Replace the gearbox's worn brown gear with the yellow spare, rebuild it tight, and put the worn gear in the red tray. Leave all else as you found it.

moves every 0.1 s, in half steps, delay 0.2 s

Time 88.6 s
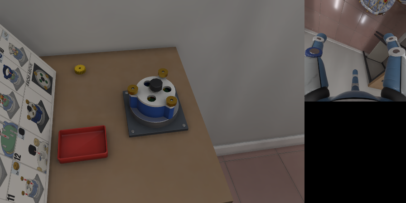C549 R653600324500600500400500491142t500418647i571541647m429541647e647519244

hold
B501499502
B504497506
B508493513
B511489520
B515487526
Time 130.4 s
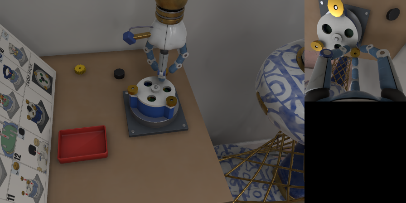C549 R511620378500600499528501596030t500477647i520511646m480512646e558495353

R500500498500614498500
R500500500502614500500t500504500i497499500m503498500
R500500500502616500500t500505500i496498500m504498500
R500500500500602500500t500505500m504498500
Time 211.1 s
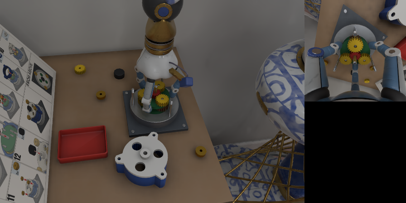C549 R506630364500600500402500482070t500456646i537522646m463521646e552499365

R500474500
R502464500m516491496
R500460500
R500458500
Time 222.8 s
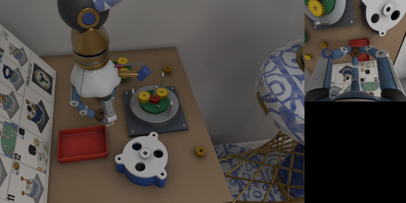C549 R476620342502600500453501412024t500480646i517510646m482510646e539514361

R480528489500492502500
hold
hold
R500500500
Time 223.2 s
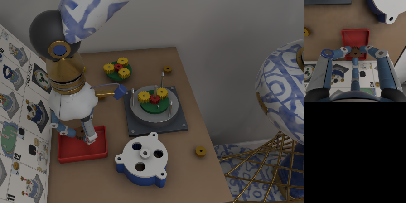C549 R465631336501600500464501407024t500480646i518510646m483510646e532526358

hold
hold
hold
R500518500
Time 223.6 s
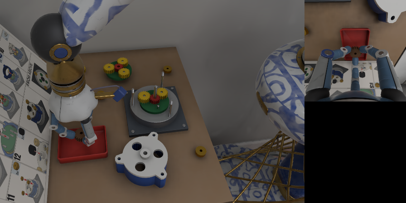C549 R465631336500600500464500407024t500480646i518510646m483510646e532527358

R500534500
R498534500
R500526502
R500520502
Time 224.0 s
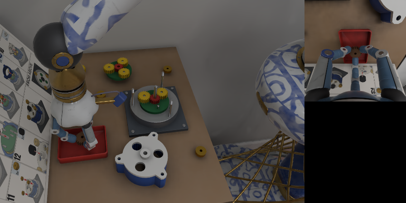C549 R465636336500600500464500407024t500480646i518510646m483510646e531529358

R500516500
hold
Rt500503499i495498498m504497498
R500500500t500501499i498499499m502499499
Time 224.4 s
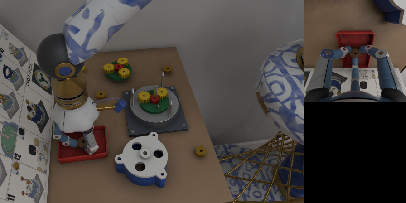C549 R465640336500600500464500407024t500480646i518510646m483510646e529532358

Rt500499500i501500500m499500500
Rt500499500i501500500m499501500
Rt500499500i501501500
hold
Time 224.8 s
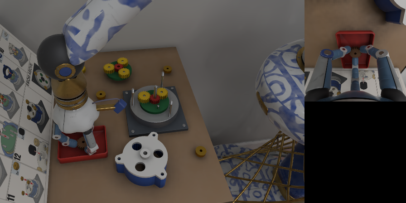C549 R465641336500600500464500407026t500479646i518511646m482511646e529532358

hold
hold
hold
R500478500i501500500m499500500
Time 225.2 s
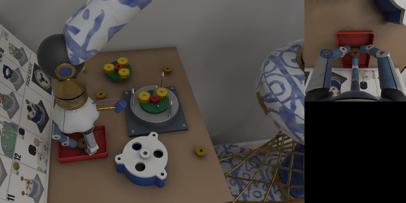C549 R465641336500600500464500407028t500478646i519511646m481511646e529532358

R501458504t500497500i503501500m497502500
R496460523t500495500i504502500m496502500
R490472546
R485484574
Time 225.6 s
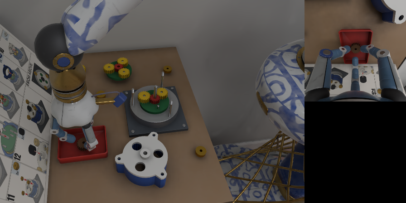C549 R465636336500600500464500407030t500477646i520512646m480512646e531529358

R480492595
R478496603
R478500603
R480504603
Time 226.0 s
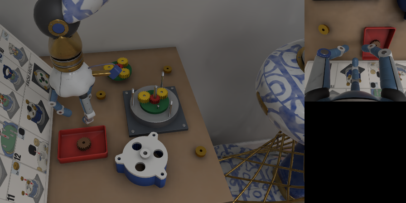C549 R461632355500600500464500407037t500473646i523513646m477513646e531527367

R480504603
R478504605
R478504603
R480504595
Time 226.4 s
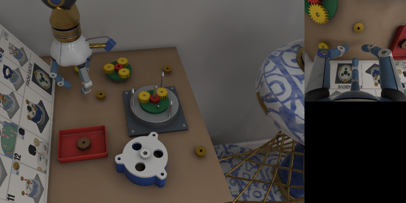C549 R456632378500600500464500407037t500473646i523513646m477513646e529532379

R482504582
R488502557
R494500534
R497500515
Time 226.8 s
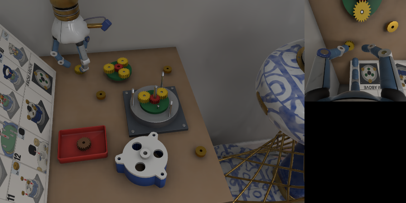C549 R452633398500600500464500407037t500473646i523513646m477513646e528541388

R499500504
hold
hold
hold
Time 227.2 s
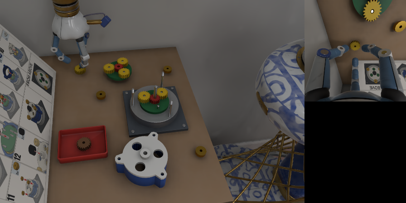C549 R452633401500600500464500407037t500473646i523513646m477513646e528544390

R500516500
R502530502
R502532502
R502530500
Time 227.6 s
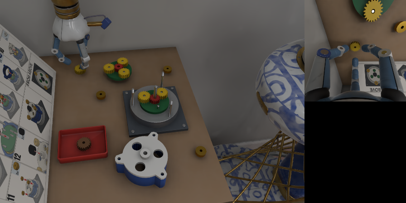C549 R452636401500600500464500407037t500473646i523513646m477513646e528545390

R500522500
R500516500
R500508500
hold
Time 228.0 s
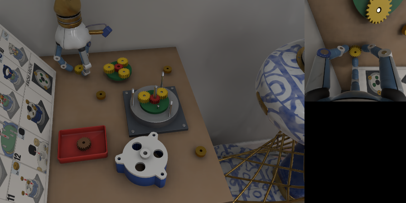C549 R452641401500600500464500407037t500473646i523513646m477513646e527548390

hold
Rt500502500i498499500m502499500
Rt500504500i496498500m504498500
Ri496498500
Rt500504500i496498500m504498500
Rt500504500i496498500m504498500
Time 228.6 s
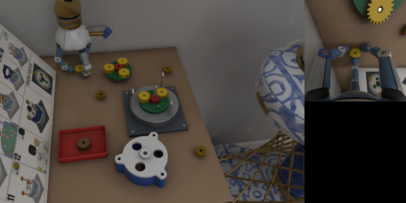C549 R452642401500600500464500407032t500476646i521512646m479512646e527549390

Rt500504500i496498500m504498500
Rt500499500i499499500m500499500
Rt500503499i495497498m504497498
Rt500505497i493496496m507496496
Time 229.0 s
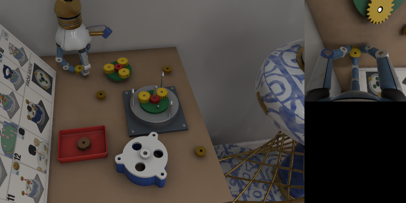C549 R452642401500600500464500407026t500479647i518511647m482511647e527549390

Rt500505498
Rt500506498
R500496500
R504476497m506496498
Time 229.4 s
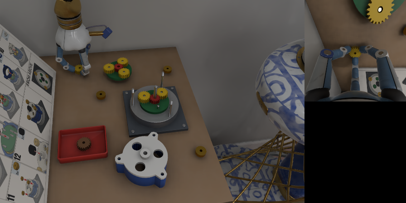C549 R452642401500600500464500407024t500479646i517510646m483510646e527549390

R511454492
R531442478
R552438460
R568438447500508500500
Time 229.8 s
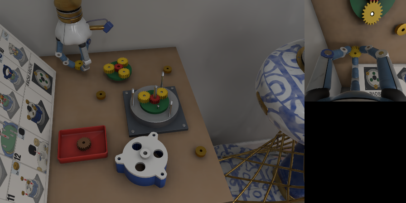C549 R454635400500600500464500407024t500480646i517510646m483510646e528543390

R577446442500516498500
R579456441498518498500
R581460439498518498500
R580464437500518498500
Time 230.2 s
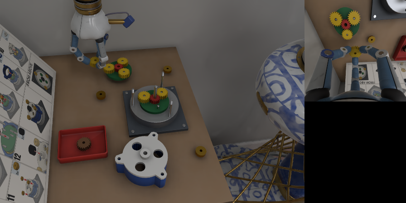C549 R466624389499600501459500409024t500480646i517510646m483510646e537519386

R582470437500518498500
R584474434499518496500
R584478434499518496500
R584486434500518498500
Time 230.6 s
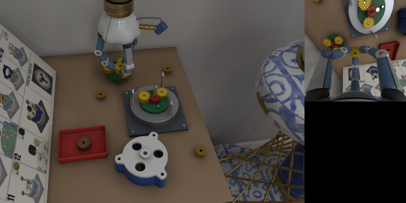C549 R487615374498600500445499416024t500480646i517510646m483510646e549502378

R579496439498516498500
R561514453498514498500
R539534469500510498500
R518552485
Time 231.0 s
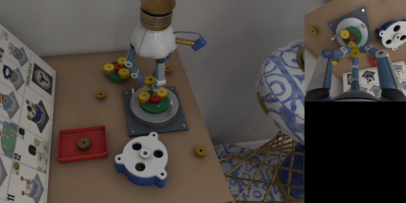C549 R504613360499600500435499424024t500480646i517510646m483510646e560492371

R505562495500502498500
R500550500
R500528500
R500512500
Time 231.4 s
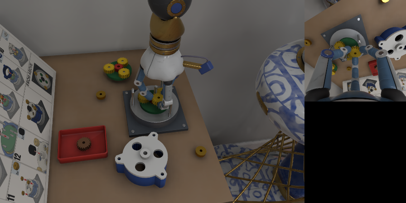C549 R508625357500600500432500427024t500480646i517510646m483510646e556495367

hold
hold
Ri494496498m507496497
hold
hold
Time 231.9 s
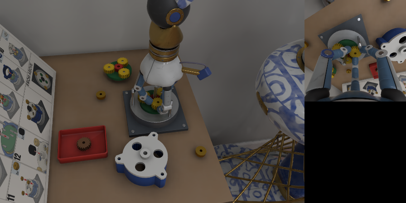C549 R508628357500600500432500427024t500480646i517510646m483510646e553497367

hold
R500500502
R500504502
R502508502
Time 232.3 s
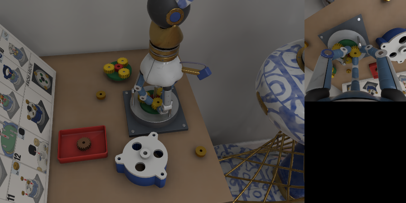C549 R508628357500600500432500427024t500480646i518510646m483510646e553497367

R500508500
R500508500
R500510500
R500510500
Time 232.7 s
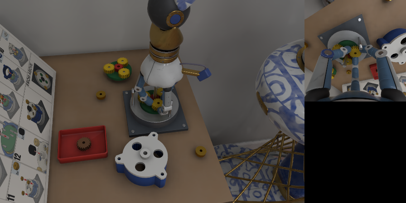C549 R508629357500600500432500427024t500480646i518510646m483510646e553498367

R500506500i493497497
hold
hold
R500502500t500508496i489495495m511493494
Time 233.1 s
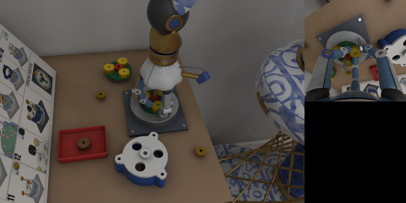C549 R508631357500600500432500427024t500480646i518510646m483510646e551499367

R500504500t500511495i486493493m514492492
Rt500503499i495498498m505497498
Rt500499500i501500500m499501500
Rt500498500i502501500m498501500
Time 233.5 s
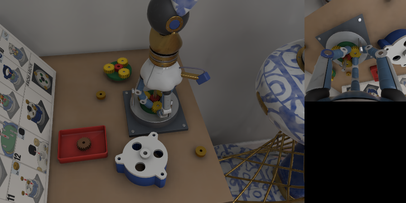C549 R508631357500600500432500427025t500479646i518510646m483510646e551499367

Rt500498500i502501500m498501500
Rt500498500i502501500m498501500
R500496500t500498500
R500474500
R500450502m498501500
R502432502i501501500
R499424504500502498500t500497500i503502500m496502500
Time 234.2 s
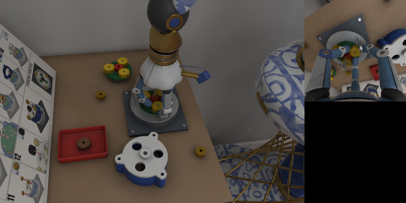C549 R508629357500600500432500427030t500476646i520512646m480512646e553498367

R484434525500512498500t500491500i508505500m492504500
R466450547500522500500t500486500i512507500m488507500
R451466569500530500500t500483500i515509500m485509500
R444478583500534498500t500483500i516509500m484509500
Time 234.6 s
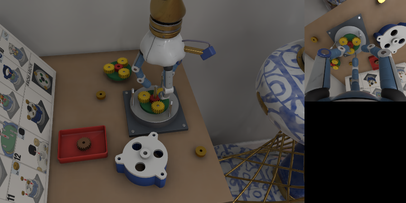C549 R506614360500600500429500429039t500472646i524514646m476514646e562491369

R439496590500534500500t500487500i512507500m488507500
R439514590500534500500
R442534583500534500500
R448552574500534502500
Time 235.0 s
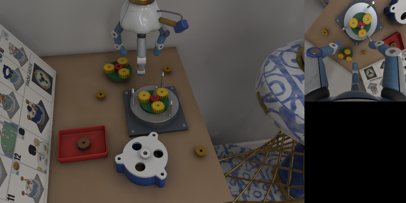C549 R494609377500600500414500449079t500452646i541524647m459524646e558494375

R459566558502532502500
R469570544502528502500
R482554525501520504500
R492534512501512504500
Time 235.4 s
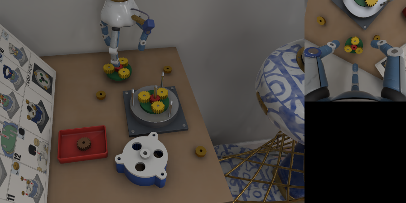C549 R483620394501600499404501472085t500449646i544525647m456525646e546506382

R499516504
hold
hold
R500498498500500500500
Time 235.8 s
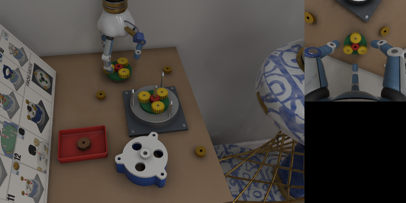C549 R481628398500600500402500483085t500449646i544525647m456525646e542512384

hold
R500500500
hold
hold
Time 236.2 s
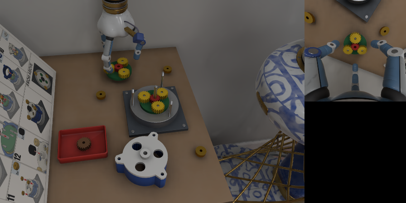C549 R481628398500600500402500483085t500449646i544525647m456525646e542512383

R500518500500502500500
R500538498500506500500
R500542498
R500538500
R500528502
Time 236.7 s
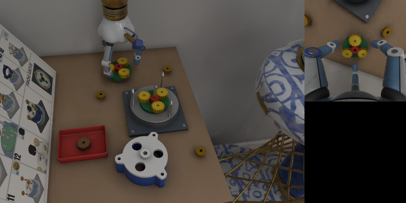C549 R481634397500600500401500485085t500449646i544525647m456525646e540514384

R500518500
R500508500
hold
hold
